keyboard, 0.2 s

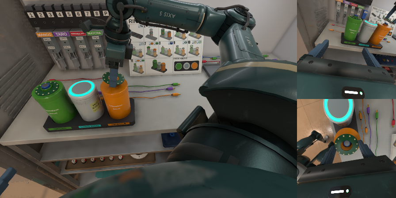R -115 271 371, -24 97 -2, -8 0 100, 71. L -384 351 97, 1 18 98, 100 0 -1, 105. Base. Head -48 46. Camera 477, 0 72 70, 100 0 0

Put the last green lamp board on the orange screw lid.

R> f5 w1 x10
